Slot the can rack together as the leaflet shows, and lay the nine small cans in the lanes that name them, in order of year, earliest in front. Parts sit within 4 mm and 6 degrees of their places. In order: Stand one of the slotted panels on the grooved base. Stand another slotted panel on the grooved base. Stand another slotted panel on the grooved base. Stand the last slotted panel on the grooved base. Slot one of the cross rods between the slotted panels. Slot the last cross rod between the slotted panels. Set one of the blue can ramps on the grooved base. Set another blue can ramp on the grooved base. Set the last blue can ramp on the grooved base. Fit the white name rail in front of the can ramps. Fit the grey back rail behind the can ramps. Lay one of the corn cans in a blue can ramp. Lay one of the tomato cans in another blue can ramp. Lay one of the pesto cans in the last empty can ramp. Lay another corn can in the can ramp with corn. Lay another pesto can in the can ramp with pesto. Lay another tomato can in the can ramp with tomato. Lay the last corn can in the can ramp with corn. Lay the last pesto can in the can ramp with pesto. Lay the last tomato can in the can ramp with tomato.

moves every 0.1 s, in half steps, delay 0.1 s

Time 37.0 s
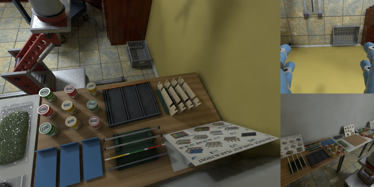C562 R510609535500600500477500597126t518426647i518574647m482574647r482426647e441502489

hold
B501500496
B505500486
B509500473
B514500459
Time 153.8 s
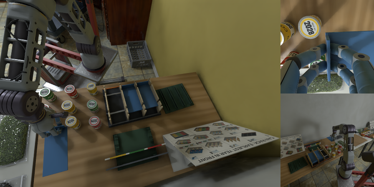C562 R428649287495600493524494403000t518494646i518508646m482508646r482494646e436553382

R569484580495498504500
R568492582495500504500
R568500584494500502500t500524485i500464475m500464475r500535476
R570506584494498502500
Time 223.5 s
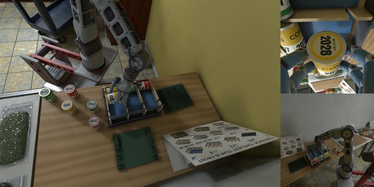C562 R488653324456586473527483405044t518470646i518530646m482530646r482470646e457551398

hold
hold
R498506499499500498500
R495512497
R495514497501500498500
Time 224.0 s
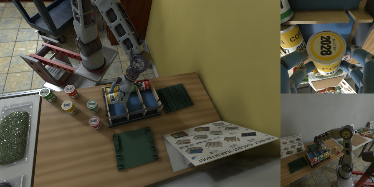C562 R488654324457586472526483405044t518470646i518530646m482530646r482470646e457551398

R497512497
R494510495
R491512496499500502500
R495514497498502507500
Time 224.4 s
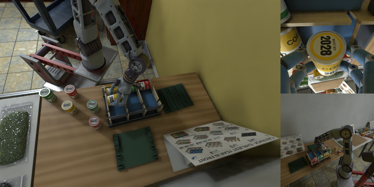C562 R487657323458586473526483405044t518470646i518530646m482530646r482470646e458551397

R506516498497502511500
R512518499494502516500
R513524500495504518500
R510530497498502513500
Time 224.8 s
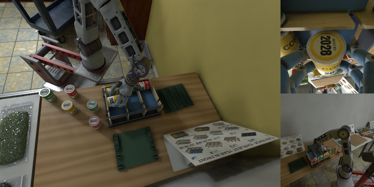C562 R487661323449581471527483405044t518470646i518530646m482530646r482470646e465554392

R507534494499500504500t500511497i500483496m500483495r500516496
R501522498t500504499i500494499m500494499r500506499
R500506500t500499500i500501500m500501500r500499500
R500496500
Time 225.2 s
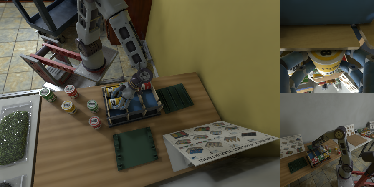C562 R488666322446579471526483405046t518469646i518530646m482531646r482469646e469556389

R500496500i500501500m500501500
R500494500t500499500m500501500r500499500
R500494500t500498500i500502500m500503500r500497500
Rt500495500i500505500m500505500r500496500
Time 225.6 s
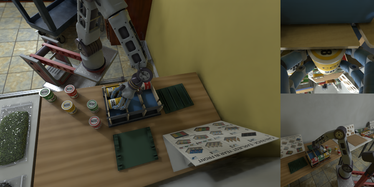C562 R488665322446579471527483405051t518466647i518533646m482532646r482468646e468556389

Ri500505500
Ri500503500
Rt501500500r500498500
Rt500501500
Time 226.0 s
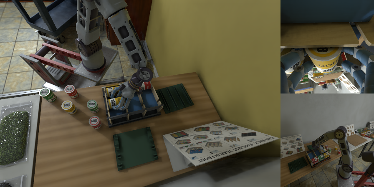C562 R488665322446579471527483405059t518462647i518537646m482536646r482464646e468555389

hold
hold
R497474505501502496500
R490454509501502489500t500499500i500502500m500503500r500498500
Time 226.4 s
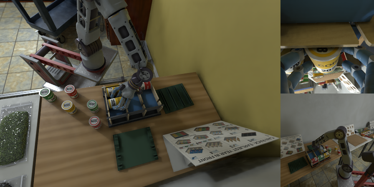C562 R488663323447580471526483405059t518462647i518537646m482537646r482463646e467555391

R481458506500504479500t500497500i500504500m500504500r500496500
R475478501502508470500m500504500
R471490500503510466500t500498500
R471496500505508465500
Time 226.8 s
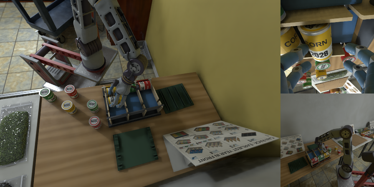C562 R484658323462589475517480404065t518459647i518540646m482540646r482460646e454550398

R473500500505508465500
R472500498502508464500
R473500500502508464500
R471498500503508466500
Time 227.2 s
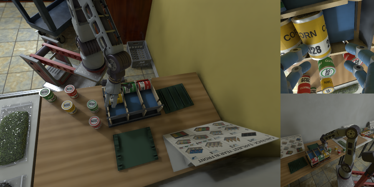C562 R479658323483596478508479402066t518459647i518541646m482541646r482459646e447548404

R470500498503508466500
R468502499505508465500
R468502499504508463500
R468502499502510464500
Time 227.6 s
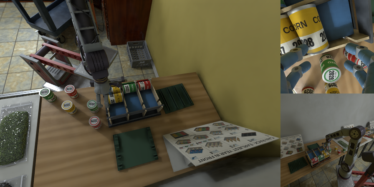C562 R473658323507598482496482402066t518459647i518541646m482541646r482459646e441547410

R466500499503510466500
R464502498503508466500
R460504499503508466500
R458506500503508466500
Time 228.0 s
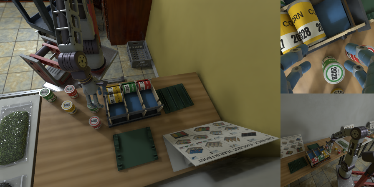C562 R465658323534592482484487402066t518459647i518541646m482541646r482459646e438547412

R452506499502508464500
R446506499502508464500
R437506498503508466500
R432508497503508468500
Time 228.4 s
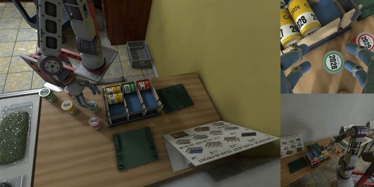C562 R454659323556581481475494403066t518459647i518541646m482541646r482459646e435548405

R439508499502506472500
R454506499502504479500
R475504499500502487500
R491502498
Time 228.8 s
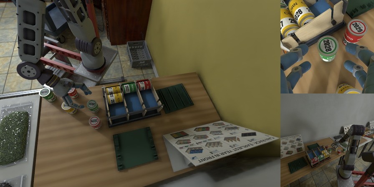C562 R444660322568570480471500404066t518459647i518541646m482541646r482459646e429550397

hold
hold
R512522497
R525544493
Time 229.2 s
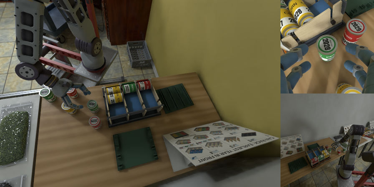C562 R445662322568570479471500404066t518459647i518541646m482541646r482459646e428550395

R533556491
R535558490
R533554491
R527544492
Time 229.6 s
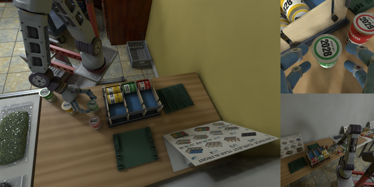C562 R452674320568570480472500404066t518459647i518541646m482541646r482459646e427553385

R516524497
R506508500
R500500500
Rt500502500i500498500m500498500r500502500
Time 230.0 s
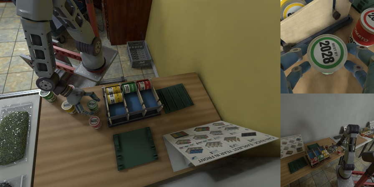C562 R455677319568570480471500404066t518459647i518541646m482541646r482459646e427554382

Rt500505500i500495500m500495500r500505500
Rt500509500i500491500m500491500r500509500
Rt500510500i500489500m500489500r500511500
Rt500504499i500494499m500494499r500506499
Rt500513497i500481496m500481496r500519496
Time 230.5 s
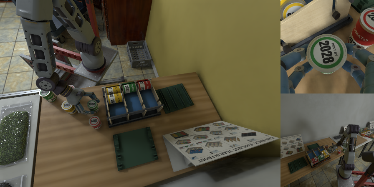C562 R454677319568571480471500404047t518468647i518532646m482532647r482468646e427554382

Rt500521493i500470489m500469489r500531489
Rt500522493i500469489m500467488r500533488
Rt500518495i500473491m500470490r500530490
R500502500t500515496i500477493m500474492r500526493
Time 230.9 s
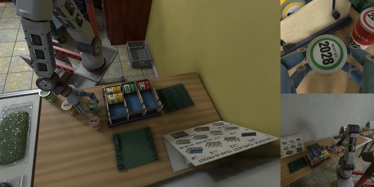C562 R454677319568571480471500404039t518472645i518528645m482530646r482470645e427554382

Rt500513497i500479494m500477494r500523494
Rt500512497i500481495m500479494r500521495
R498500501t500511497i500483495m500480495r500520495
Rt500510497i500484495m500481495r500519495
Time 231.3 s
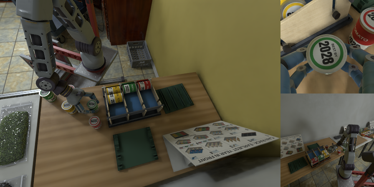C562 R454677319568571480471500404040t519472646i518528646m482530646r482470646e427554382

R500502500i500485496m500482496r500518496
Rt500509498m500483496
R500494500
R500468500
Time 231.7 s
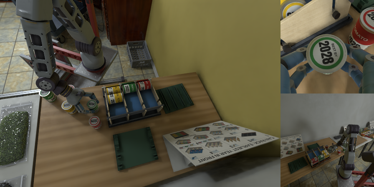C562 R454677319568571480471500404041t519471646i518528646m482530646r482469646e427554382

R498442501
R498430501i500486497
R500436500r500518496
R500460500t499508498m500484496r500517496
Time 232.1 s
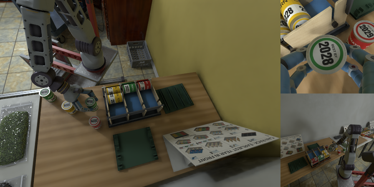C562 R454665319568571479471500404040t519472646i518528646m482530646r482469646e430550393

R500486500502500499500i500487496
hold
R500500500
R502498499
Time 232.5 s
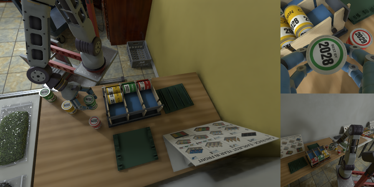C562 R454662319568571480471501404040t518471646i518528646m482530646r482469646e431550395

R513488496498498509500
R526476490498496521500
R537464485498494530500
R543456481497492532500
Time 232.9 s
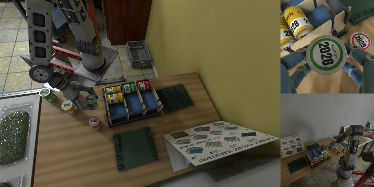C562 R458659318561577481473497404040t518471646i518528646m482530646r482469646e435548401

R546454480497492534500
R547456482497492534500
R547460484495492535500
R549464488495492535500
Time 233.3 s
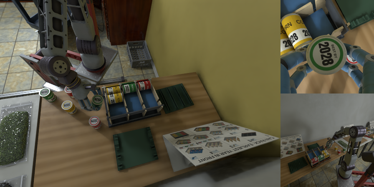C562 R467650314540590482481489402040t518471646i518528646m482530646r482469646e438548408

R552470491497494534500
R555476495497494534500
R558482500498492536500
R561486503498492536500
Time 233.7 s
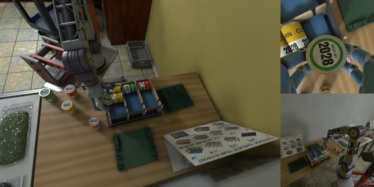C562 R478644312516597481491483402040t518471646i518528646m482530646r482469646e441548407

R562492507495492535500
R564498511495492535500
R561504516497492534500
R556510519497494534500
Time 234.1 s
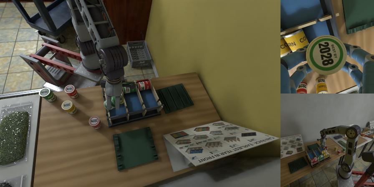C562 R491643314491597479502479402040t518471646i518528646m482530646r482469646e449549401

R553514524497494534500
R552516529497492534500
R547520534498492536500
R542524538498492536500
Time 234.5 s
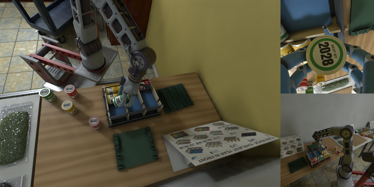C562 R501646320467591475513478403040t518471646i518528646m482530646r482469646e461552395

R541528540497492534500
R539526541497492534500
R535522536498494530500
R527518528500496523500
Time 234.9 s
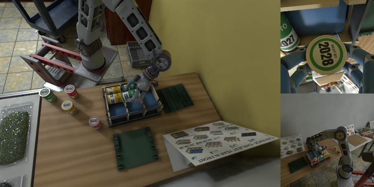C562 R508651327449581471523481405041t518471646i518528646m482530646r482469646e472556393

R515508514500498513500
hold
hold
R500500500
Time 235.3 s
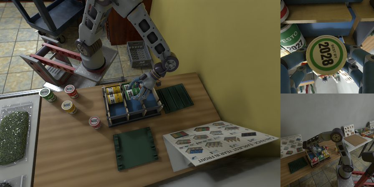C562 R512653331441575470526482405041t518471646i518528646m482530646r482469646e479559392

hold
R498508501502500499500
R498514499501500498500
R499514496
R499512496
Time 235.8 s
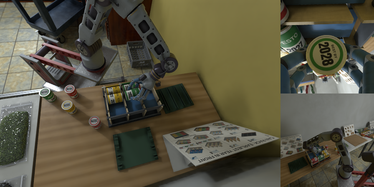C562 R512655331441575470526483405040t518471646i518528646m482530646r482469646e479559392

R494512495t500509498i500487497m500483496r500518495
R493512496
R497512497500502506500
R503516497497502511500
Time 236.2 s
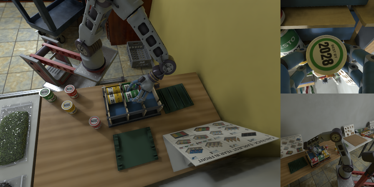C562 R510658330441575470526483405040t518471646i518528646m482530646r482470646e481560390

R508520498495502512500
R510522499496502509500
R508528498
R503530497t500506498i500490498m500488497r500513497
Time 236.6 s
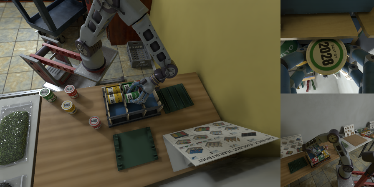C562 R512663329435570470526483405040t518471646i518528646m482530646r482470646e487564388

Rt500502499i500497499m500496499r500505499
Rt500499500i500501500m500501500r500499500
R500496500
Rt500499500m500501500r500499500
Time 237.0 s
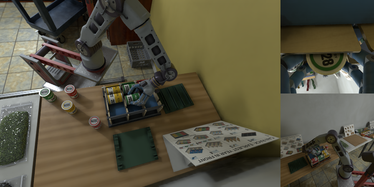C562 R512666329435570470526483405043t518470646i518529646m482531646r482468646e488565387

R500494500i500501500m500501500
R500494500t500497500i500503500m500503500r500497500
Rt500494500i500507500m500505500r500495500
Rt500494500i500507500r500496500
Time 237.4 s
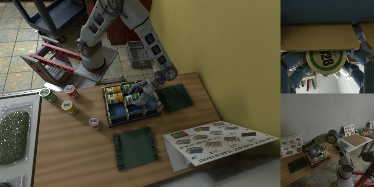C562 R512665329435570470526483405049t518467646i518532646m482533646r482467646e488565387

Rt500495500i500506500
Rt500498500i500502500
Rt500501500
hold
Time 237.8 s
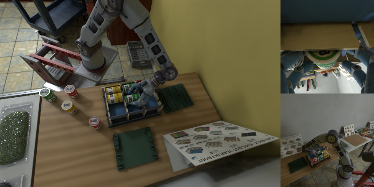C562 R512665329435570470526483405061t518461646i518538646m482536646r482464646e488565387

R497484503499500498500t500498500i500503500m500505500r500495500
R490458507500500494500t500497500
R474448510502502485500
R457462508505504474500
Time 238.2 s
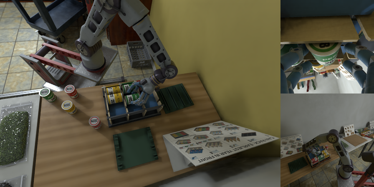C562 R511661330437571470526482405064t518460646i518540646m482539646r482461646e484562389

R444476508505506465500
R438482508503506462500
R436484508505506461500
R434484509505506461500
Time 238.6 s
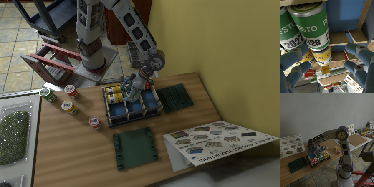C562 R499654332457587474516480403066t518459646i518541646m482541646r482459646e459551399

R430488510503506462500
R424490510503506462500
R418496511505506461500
R414500512505506461500
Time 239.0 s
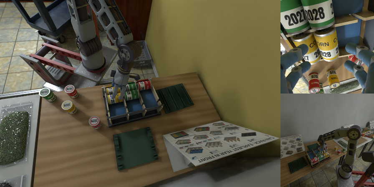C562 R484652334483596479506480402066t518459646i518541646m482541646r482459646e440547414

R410504514504506463500
R407506510503506468500
R407508508504504470500
R409510508504504470500
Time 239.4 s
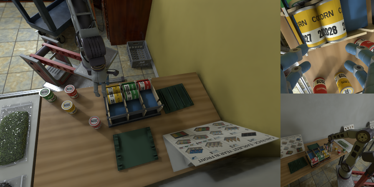C562 R465653336509598483497483402066t518459646i518541646m482541646r482459646e435548428

R411512509504504472500
R413512509504504472500
R411512509504504470500
R410512512504504470500
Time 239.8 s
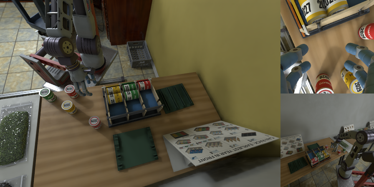C562 R446656338531594485490487401066t518459646i518541646m482541646r482459646e440548426

R408514512504504470500
R404514513503506468500
R398516515505506465500
R396518516505504465500
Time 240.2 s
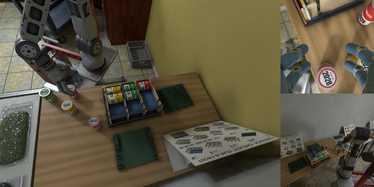C562 R427658341553584485483493402066t518459646i518541646m482541646r482459646e433548410

R408516512506504469500
R426512509505502476500
R457508504504500486500
R486504502
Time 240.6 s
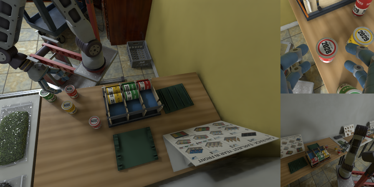C562 R409660343569571485479500402066t518459646i518541646m482541646r482459646e416551398

hold
R500500500
R502502499
R512520497
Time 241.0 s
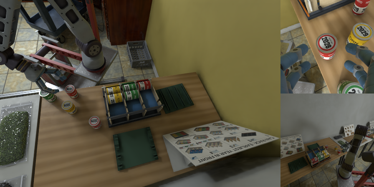C562 R408661343569571486480500402066t518459646i518541646m482541646r482459646e416551398

R524542495
R534556494
R538558493
R538554493
